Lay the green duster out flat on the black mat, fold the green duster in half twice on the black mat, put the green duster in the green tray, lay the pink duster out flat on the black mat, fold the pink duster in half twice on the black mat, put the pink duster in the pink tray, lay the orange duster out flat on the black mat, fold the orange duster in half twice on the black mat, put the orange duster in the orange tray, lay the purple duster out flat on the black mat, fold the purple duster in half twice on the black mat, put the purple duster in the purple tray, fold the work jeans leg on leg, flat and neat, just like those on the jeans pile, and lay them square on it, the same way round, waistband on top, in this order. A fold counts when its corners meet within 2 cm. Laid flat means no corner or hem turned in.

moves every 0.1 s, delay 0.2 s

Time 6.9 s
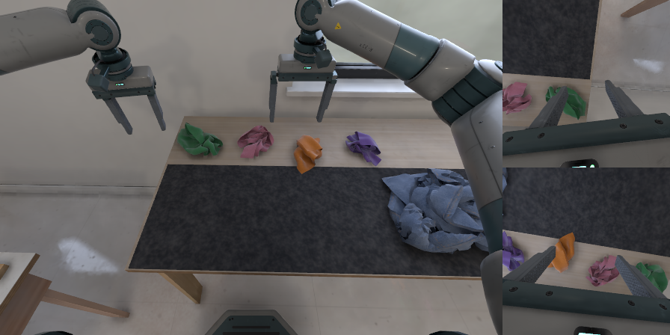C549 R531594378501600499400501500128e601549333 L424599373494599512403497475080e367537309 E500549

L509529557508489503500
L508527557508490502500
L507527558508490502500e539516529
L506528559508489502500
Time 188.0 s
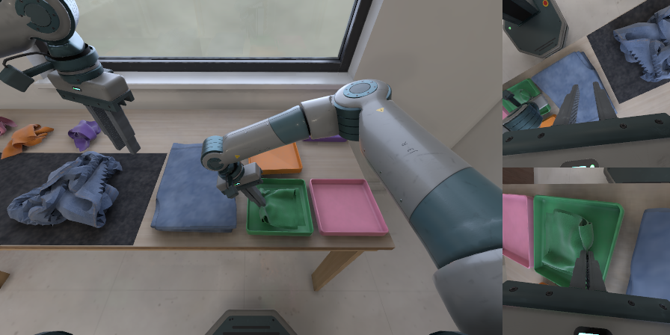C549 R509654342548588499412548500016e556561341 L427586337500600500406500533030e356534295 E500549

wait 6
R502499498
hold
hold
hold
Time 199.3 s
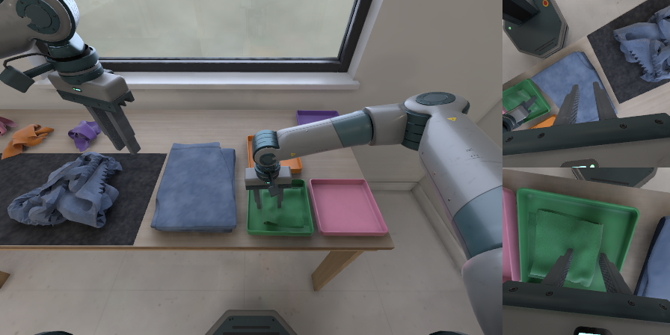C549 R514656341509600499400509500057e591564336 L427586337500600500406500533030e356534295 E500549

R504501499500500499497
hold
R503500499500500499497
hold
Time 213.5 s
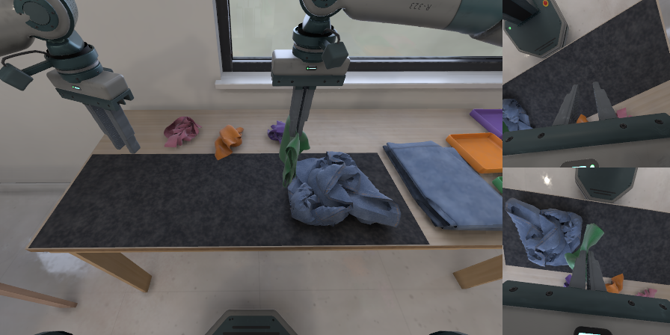C549 R525580346501600499400501500004e608519325 L427585337500600500406500533030e356534295 E500549

B500522500
B500518500
B500513500
B500508500
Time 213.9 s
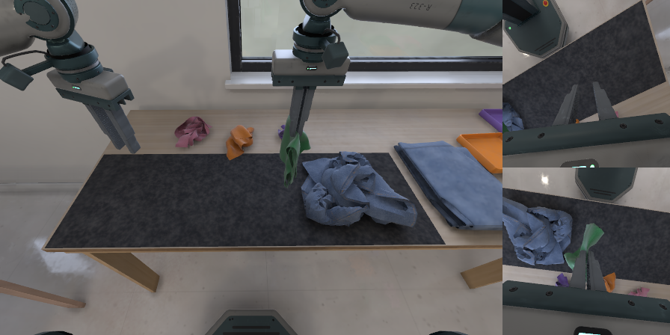C549 R525580346501600499400501500004e608520325 L427585337500600500406500533030e356534295 E500549

hold
hold
hold
R501509498
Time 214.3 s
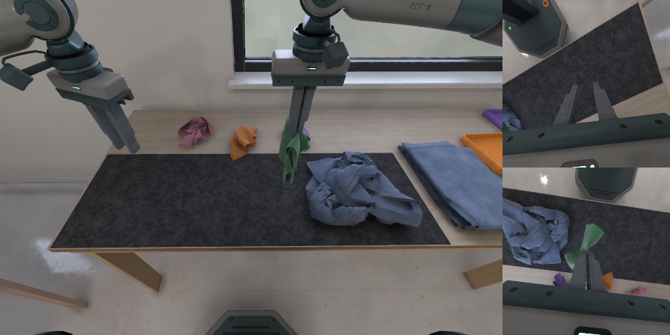C549 R525580346501600499400501500004e608520325 L427585337500600500406500533030e356534295 E500549

R499520498
R499534497
R499543497500499500500
R500549497
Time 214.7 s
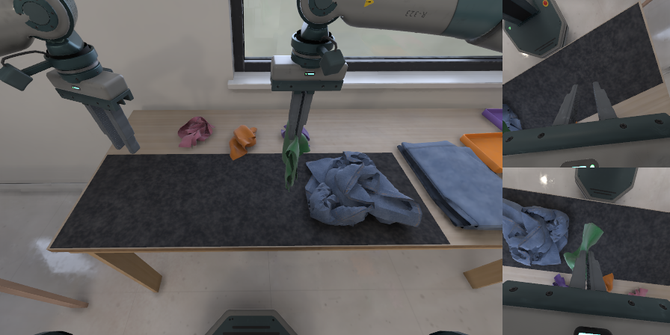C549 R524585346501600499400501500004e608522326 L427585337500600500406500533030e356534295 E500549

R500550497500499501500e502529506
R499551497
R498549497
R498542498
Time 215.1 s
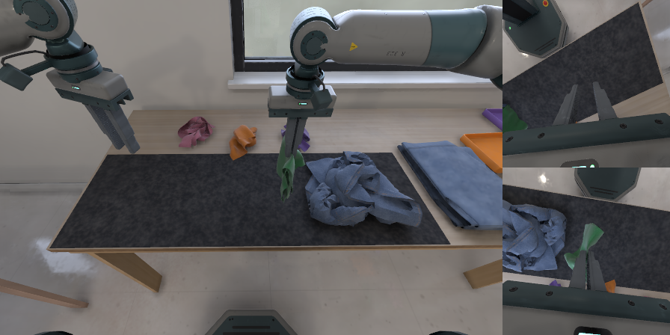C549 R524601345501600499400501499004e608531328 L427585337500600500406500533030e356533295 E500549

R498532498501499501500
R499519498
hold
hold
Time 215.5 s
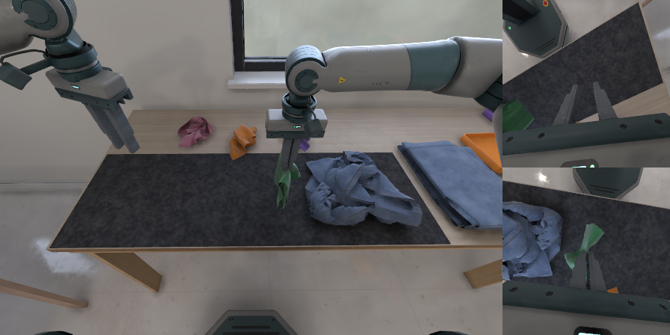C549 R523613345500600499400500498004e608538329 L427585337500600500406500533030e356533295 E500549

hold
hold
hold
hold
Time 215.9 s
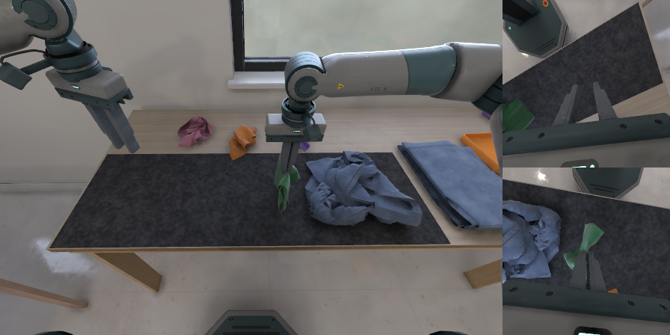C549 R523613345500600500400500498004e608539329 L427585337500600500406500533030e356533295 E500549

R500499500
hold
hold
R500499499
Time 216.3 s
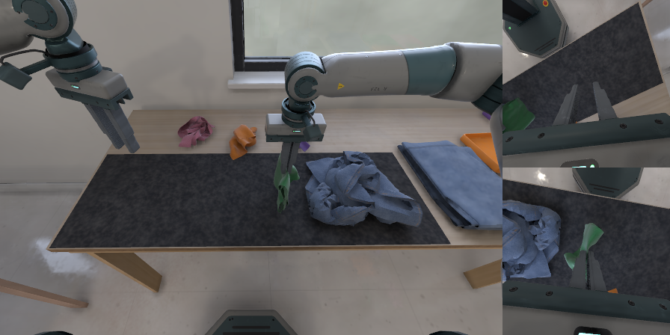C549 R523613345500600500400500498004e608539329 L427585337500600500406500533030e356533295 E500549

hold
hold
R497504499
R493510500
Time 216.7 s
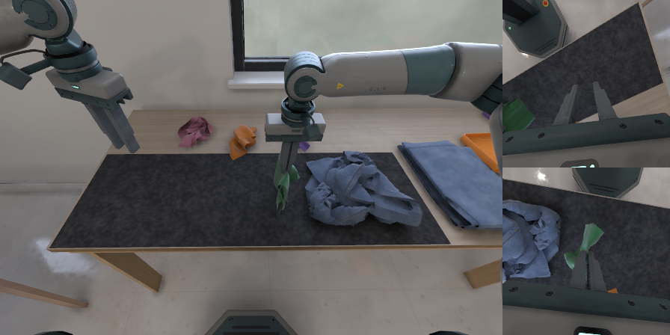C549 R523613345500600500400500498004e607539330 L427585337500600500406500533030e356533295 E500549

R487516500
R483520500
R479521499500500499500
R477521499500500498500e471509513
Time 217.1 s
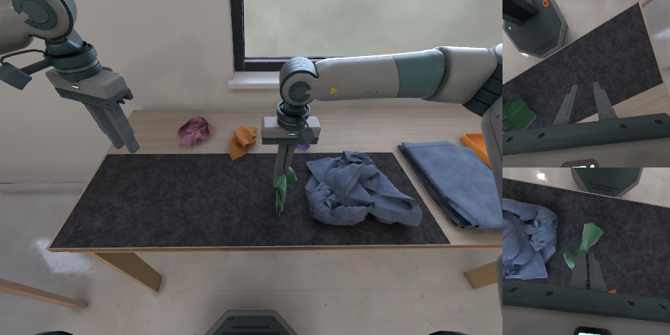C549 R519618345500600499400500498004e604541331 L427585337500600500406500533030e356533295 E500549

R474520499501500497500
R473518499501500496500
R472515497501500495500
R472513498500500495500
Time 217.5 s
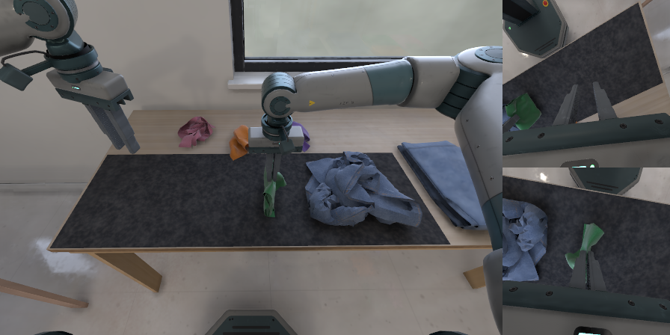C549 R512625345503600499400503498004e594544335 L427585337500600500406500533030e356534295 E500549

R473513498500500495500
R473514498500500494500
R474516497501500494500
R474517497501500493500
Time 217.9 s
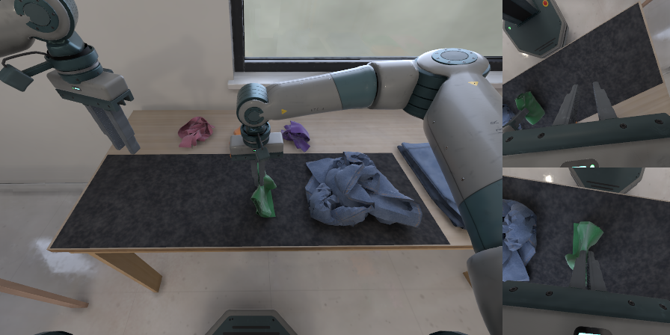C549 R503630345509600499400509498004e581546339 L427585337500600500406500533030e356534295 E500549

R475519497501500493500
R476519498501500492500
R477520499501500492500
R477520499500500492500
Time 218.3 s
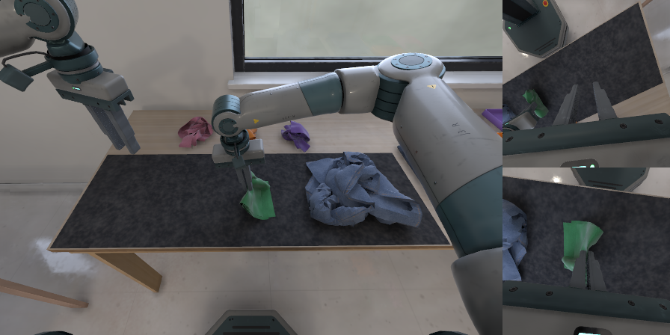C549 R495636344517598500402517498004e567550341 L427585337500600500406500533030e356534295 E500549

R478520499500500491500
R478519498501500490500
R479519498501500489500
R479519498501500488500
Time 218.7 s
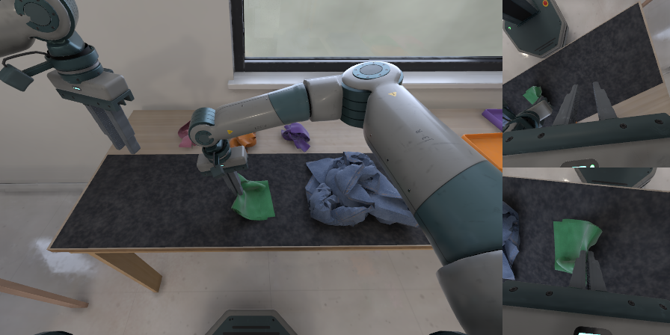C549 R487642344527596500404527498004e552554341 L427585337500600500406500533030e356534295 E500549

R479519499501500487500
R479519499501500487500
R483516499501500489500
R487511498501499492500
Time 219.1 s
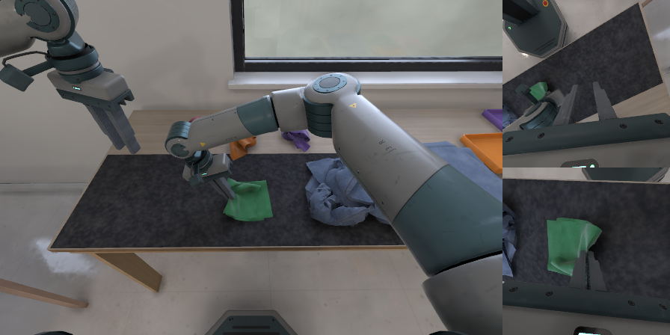C549 R481649344540591500409540498004e535559338 L427585337500600500406500533030e356534295 E500549

hold
R497502498
hold
hold
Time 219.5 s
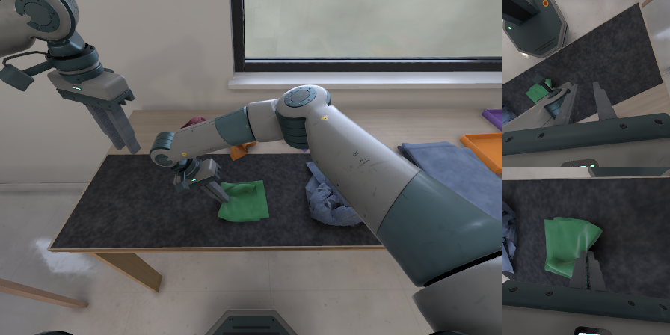C549 R478652344547588501412547498004e527562335 L428585337500600500406500533030e357534296 E500549

hold
R500499499500500500516
hold
hold
hold
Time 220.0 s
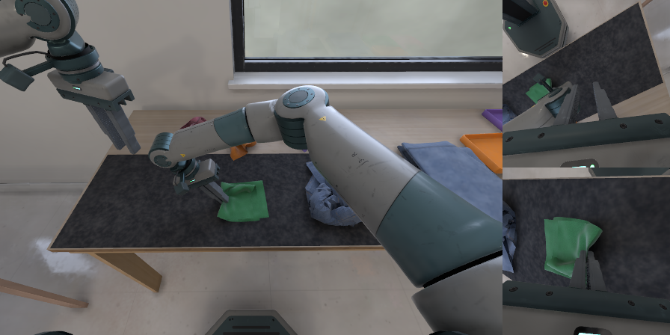C549 R477652344547588501412547498020e526562335 L427585337500600500406500533030e356534296 E500549

hold
hold
R499494499500500504500
R497488499500500508500
R495481499500501513500
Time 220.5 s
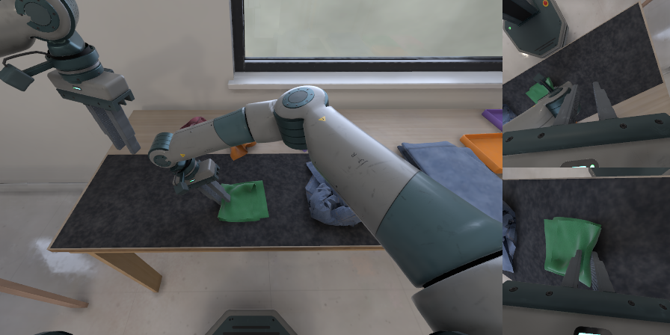C549 R477652343546589501411546498020e526562335 L427585337500600500406500533030e356534296 E500549

R494478499500500517500
R496479499499500519500
R500483499499499520500
R510489497499498520500
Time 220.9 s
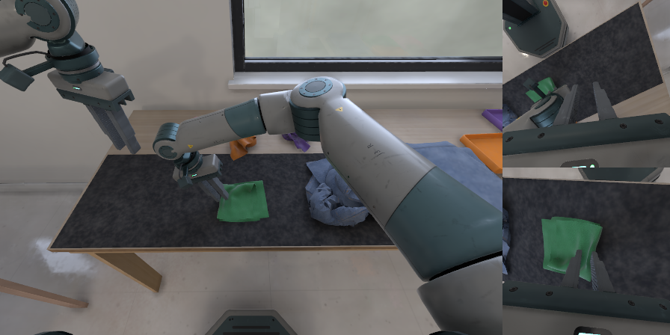C549 R475646344532595501405532498020e536557338 L428585337500600500406500533030e356534296 E500549

R519492495499497520500
R529495493499496519500
R534497492499497517500
R535502492499498512500
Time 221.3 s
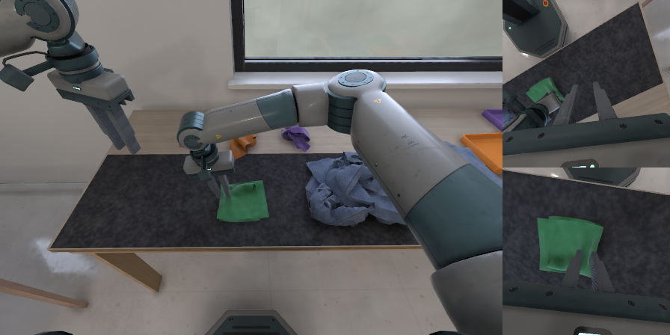C549 R479643343511599500401511495020e556556341 L427585337500600500406500533030e356534295 E500549

R534507493
R528509495
R523509496e521503497
hold
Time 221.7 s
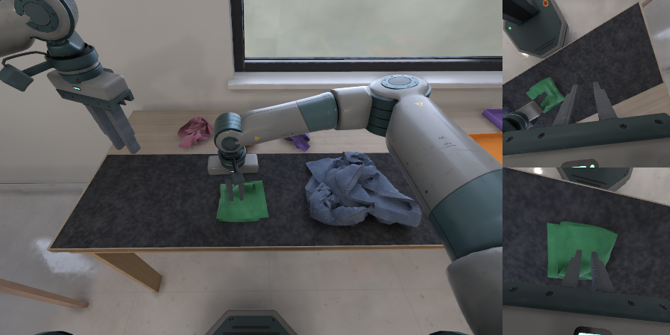C549 R489645341500600500400500493020e573559340 L427585337500600500406500533030e356534295 E500549

R508503498
hold
hold
R502499499
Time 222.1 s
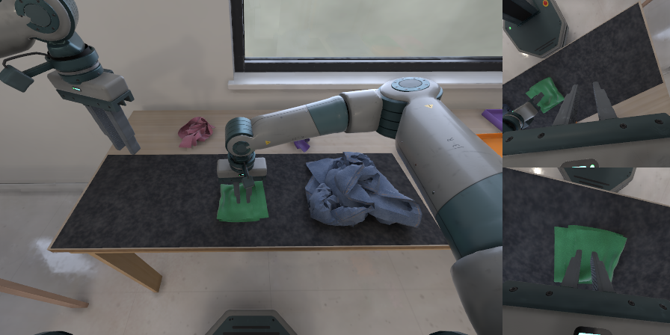C549 R493647341500600500400500493020e577559340 L427586337500600500406500533030e356534295 E500549

hold
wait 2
R503508500500500500480
R506517502
R506525501
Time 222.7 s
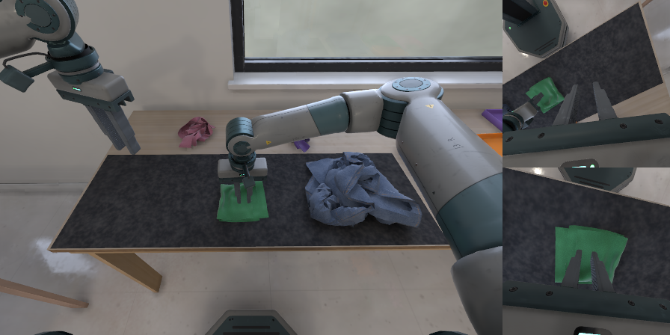C549 R493647341500600500400500493005e577559340 L427586337500600500406500533030e356534295 E500549

R505527500
R502520499
hold
R501504499
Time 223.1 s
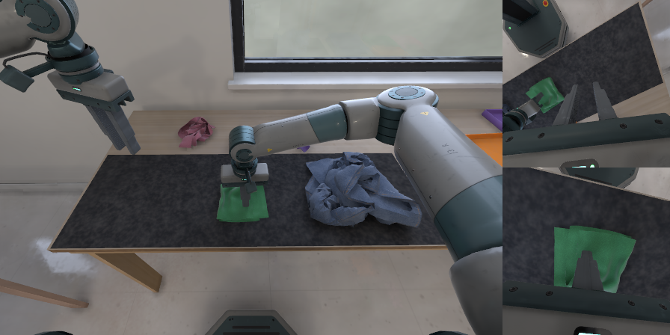C549 R494655341500600499400500493000e577564339 L427586337500600500406500533030e356534295 E500549

hold
hold
R503499500
R506499500
R510499500
